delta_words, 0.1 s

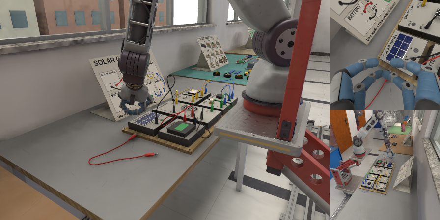R -118 336 849, -11 81 57, 98 17 -5, 22, tips 18 -20 131, 18 18 128, -18 0 140, -18 -12 145. Base. Camera 451, 0 37 93, 100 1 0

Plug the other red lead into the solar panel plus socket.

R left 2 down 4 near 10 tipaway 4 cw 3 tipright 2 open 1t500499500i500499500m500500500r500508497 B500500500
